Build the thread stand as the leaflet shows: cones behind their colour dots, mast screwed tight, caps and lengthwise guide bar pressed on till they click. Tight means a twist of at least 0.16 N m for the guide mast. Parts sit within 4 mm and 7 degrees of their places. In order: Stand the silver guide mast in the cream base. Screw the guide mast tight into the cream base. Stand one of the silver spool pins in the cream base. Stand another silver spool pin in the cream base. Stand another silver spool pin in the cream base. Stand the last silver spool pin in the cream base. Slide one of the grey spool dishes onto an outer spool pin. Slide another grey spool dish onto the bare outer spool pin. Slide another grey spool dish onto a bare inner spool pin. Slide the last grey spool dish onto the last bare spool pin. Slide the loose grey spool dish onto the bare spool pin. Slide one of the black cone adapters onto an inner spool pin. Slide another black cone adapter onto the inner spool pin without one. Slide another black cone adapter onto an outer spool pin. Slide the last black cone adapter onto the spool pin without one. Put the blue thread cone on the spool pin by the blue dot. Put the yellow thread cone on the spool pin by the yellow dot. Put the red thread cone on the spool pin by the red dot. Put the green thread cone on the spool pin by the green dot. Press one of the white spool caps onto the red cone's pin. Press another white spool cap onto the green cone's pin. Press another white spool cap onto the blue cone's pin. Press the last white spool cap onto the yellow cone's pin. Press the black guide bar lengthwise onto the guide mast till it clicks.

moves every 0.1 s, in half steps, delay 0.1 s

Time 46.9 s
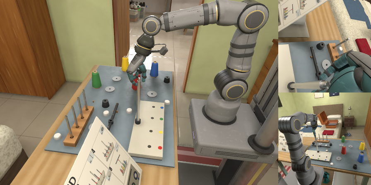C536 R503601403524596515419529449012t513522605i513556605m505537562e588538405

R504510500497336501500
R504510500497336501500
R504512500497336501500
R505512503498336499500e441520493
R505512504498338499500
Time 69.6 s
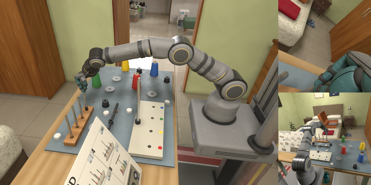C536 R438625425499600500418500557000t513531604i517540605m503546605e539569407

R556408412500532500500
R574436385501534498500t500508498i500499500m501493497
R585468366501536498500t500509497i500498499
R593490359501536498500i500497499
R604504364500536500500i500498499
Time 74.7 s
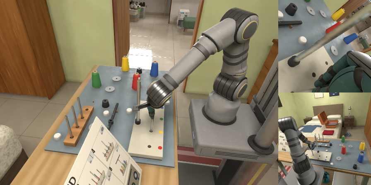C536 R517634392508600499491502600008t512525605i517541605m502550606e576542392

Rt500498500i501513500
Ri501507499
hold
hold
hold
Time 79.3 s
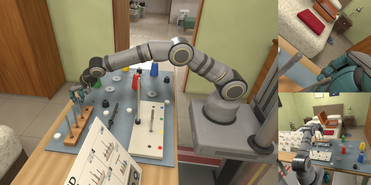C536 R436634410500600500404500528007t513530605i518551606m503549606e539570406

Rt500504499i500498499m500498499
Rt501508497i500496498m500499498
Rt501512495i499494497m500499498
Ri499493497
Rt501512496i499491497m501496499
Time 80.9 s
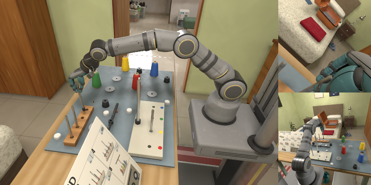C536 R440616413500600500401500516001t513534604i518549606m504545605e544563411

R637468589500454500500
R648490590500454500500t501511496i499490496m500498499
R656504581500452500500
R663510568499452497500
R669512551499452497500
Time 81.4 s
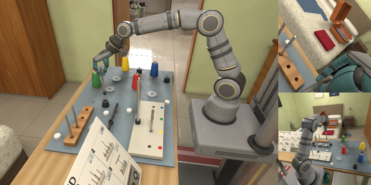C536 R465606429499600500401499486001t513533604i518549605m504545605e567547422

R672514535499454497500
R676516519499454497500
R675524505498454499500
R665544498498454499500
R649568495498456499500
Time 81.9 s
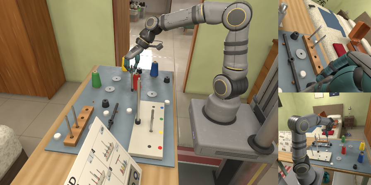C536 R499606436500600500410500456001t512533604i518549605m503545605e586539413

R614590495498460499500
R579600498498466499500
R546594498499472497500
R522578500499480497500
R509554500
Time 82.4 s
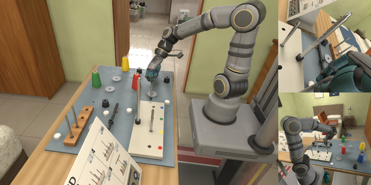C536 R521620435500600500425500434001t512533604i518549605m503545605e589539408

hold
hold
hold
R500512500
hold
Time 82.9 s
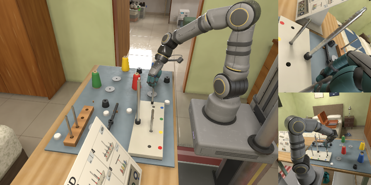C536 R522625435501600500428500430001t512533604i518549605m503545605e588539412

R500512500
R504516497497500501500
R510522494495500502500
R512526493495500502500
R512526493495500502500
R507526495
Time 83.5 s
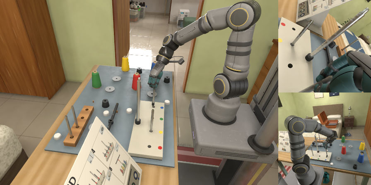C536 R523627434500600498428498430001t512533604i518549605m503545605e588539412

R504524497
R500524500
R500524500
hold
hold
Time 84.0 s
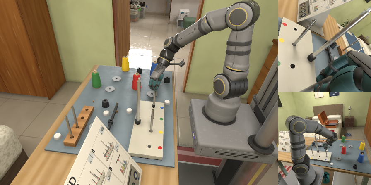C536 R524629433499600496428497431001t512533604i518549605m503545605e588539413

hold
hold
R499520502
R499526502
R499532502
R500534500t502509497i499493497m500499500
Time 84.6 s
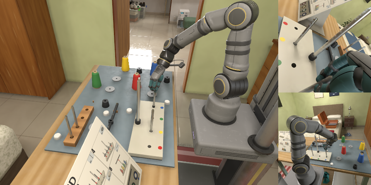C536 R524631433499600496428497430001t512533604i518549605m503545605e588539414

R500530500t501503499i500497499
Rt500499500i500501500m500501500
Rt500499500i500501500
Rt500498500i500502500m500503500
R497514501t500498500i500502500m500503500
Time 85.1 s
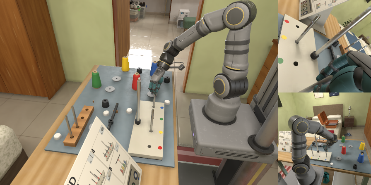C536 R524634433499600496428497431004t512532605i518551606m503546605e587540416

Rt500493500i500505500m500507500
Rt500491500i500508500m500510500
Ri500506500m500508500
Ri500502500
hold
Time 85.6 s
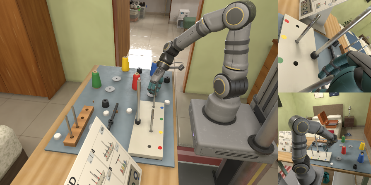C536 R524634433499600496428497431021t512523605i518558606m503556605e587540416

hold
hold
R500494500
R497474501t500498500i500501500m500502500
R491446500500502500500
R478430496500506500500
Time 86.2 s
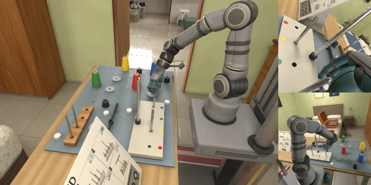C536 R524630433499600497428497431024t512521605i518557605m503558605e587540415

R436434489500514500500i500501500
R393452481500524500500
R358476476500530500500
R340492471500532500500e459516567
R331502467500534500500
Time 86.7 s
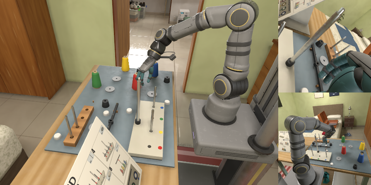C536 R508618431500600497420498440026t512520605i518559606m503559605e587539412

R330506462501536503500
R330508451501536503500
R334510439501536503500
R340512427501536503500
R346514414503536504500
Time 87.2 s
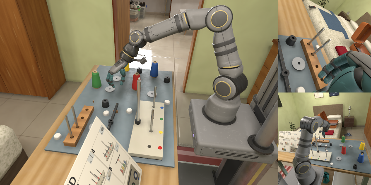C536 R476617422501600498408500460026t512520605i518559606m503559605e573545424

R355514400503534504500
R362514391504534502500
R368516387504534502500
R376518389504534502500
R392524398504530502500
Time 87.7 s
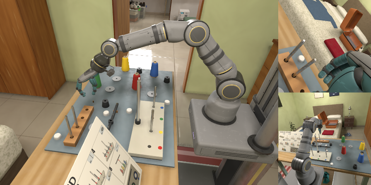C536 R448618403501600499402500482026t512520605i518559606m503559605e552556415

R411532414504526502500
R435538437501520503500
R458542457501514503500
R477536478
R489526490
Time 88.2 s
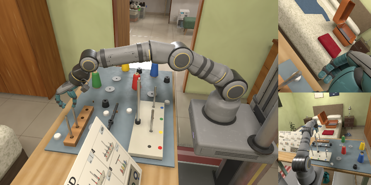C536 R433622389500600500400500497026t512520605i518559606m503559605e537573402

hold
hold
hold
hold
R502526492
R502540481
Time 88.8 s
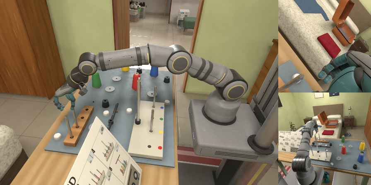C536 R432623388500600500400500498026t512520605i518559606m503559605e536575400

R503556470
R501564465t501504500i500496500m500497500
R501562467t501506500i500494500m500495500
R501554471m500495500
Rt500505500i500494500m500495500
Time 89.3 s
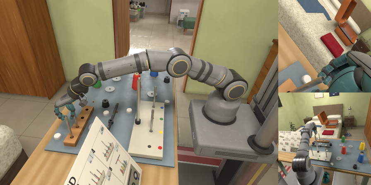C536 R432631382500600500400500498018t513524605i518555606m503556605e536577398

R502526492t500505500i500494500m500495500
R501516498t500505500i500494500m500495500
R500512500501500498500t500505500i500494500m500495500
Rt500505500i500493500m500495500
Rt500500499i500498500m500495500
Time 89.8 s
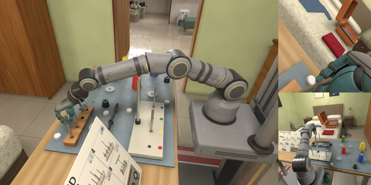C536 R432634380500600500400500498006t513530605i518548606m503548605e535578396

Ri499499499m500495500
R501512503t500505498i499495498m500499499
Rt501511498i499493498
Rt501513497i500492498m500500499
Rt501511497
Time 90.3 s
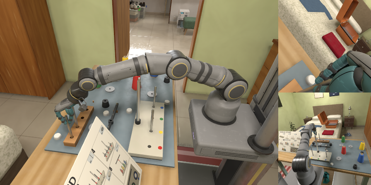C536 R432634380500600500400500498003t513531605i518546606m503546605e535579396

Ri499492497m500497498
R502508501m501496498
R502494501m501495498
R502472501499502502500
R508444502499508502500
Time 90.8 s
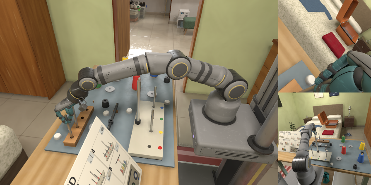C536 R432633380500600500400500498001t512532604i518544606m503547605e535578396

R521422499500518500500
R556416494500530500500t501510497
R596424489500540500500
R633446487500548500500t501511496m500495497
R656470489500552500500i499493497m500494497
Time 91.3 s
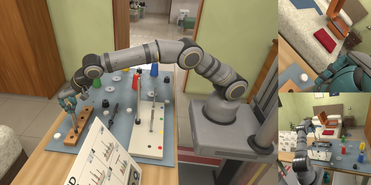C536 R441617379500600500401500514001t512532605i518544606m503547606e542566394

R668492488501554498500
R673504488501554498500t502511496
R673510487501554498500
R673512487501554498500
R673512487501554498500
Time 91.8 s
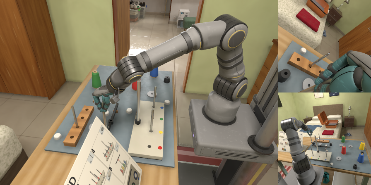C536 R474613375499600500412500548000t512533604i518543605m503547605e568547388

R671514487501554498500
R666524488501552498500
R657534488501550498500
R632552489501546498500
R602564492501540498500
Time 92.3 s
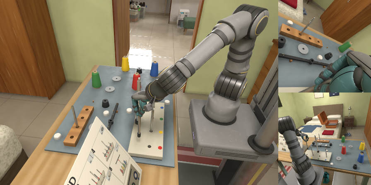C536 R506615372499600499434500575000t512533604i518543605m503547605e585540396

R567568495501530498500
R538562499501522498500
R518546500
hold
hold
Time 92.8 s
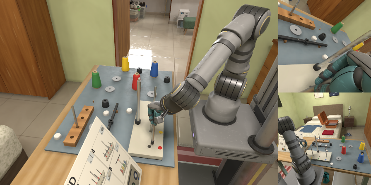C536 R518625371500600500448500586000t512533604i518543605m503547605e586540395

hold
hold
R494514499503500499500
R488518497
R486520493505500498500
R486522493507500499500
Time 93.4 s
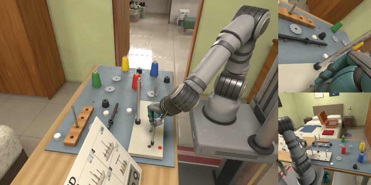C536 R517626371500600501449499586000t512533604i518543605m503547605e585540393

R486522493
R487522494504500500500
R491522496i499494498m501493497
R496520500
R497522501
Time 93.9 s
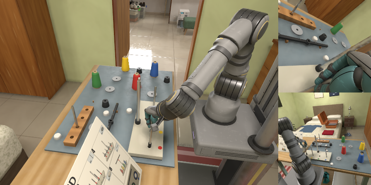C536 R515628369501600505449497586000t512533604i518544605m503547605e582542389

R499522502
R499512502t502510497i500494498m501494497
Rt501507498i500496499
R499510502500500500500t501508498
hold
